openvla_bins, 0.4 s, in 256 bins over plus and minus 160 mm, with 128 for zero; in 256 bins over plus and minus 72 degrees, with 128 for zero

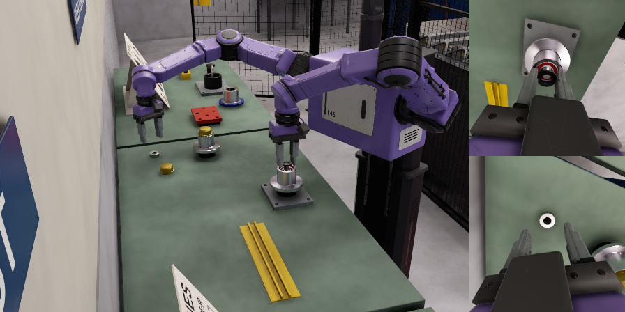R -289 -68 1728, 4 90 44, 73 -33 60, 55. L 151 14 1429, 3 90 44, 97 -13 19, 31. Base. Camera 766, -4 -90 -44

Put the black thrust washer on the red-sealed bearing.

128 128 128 128 128 128 150 129 130 129 128 128 128 56 128 128 128
